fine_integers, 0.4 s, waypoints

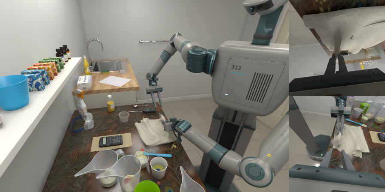R -31 -509 892, 45 56 -70, 75 -67 -5, 36. L 76 -396 849, -52 -70 -49, 80 -60 0, 11. Camera 862 -38 1508, -73 -50 -46, -56 83 0
-3064,-50850,89213,-23877,-10407,-9790,3622,7646,-39643,84892,21250,10604,-12493,1070

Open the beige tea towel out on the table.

-3730,-50457,86944,-22643,-9913,-11772,3622,7165,-38402,87161,21158,10587,-12630,556
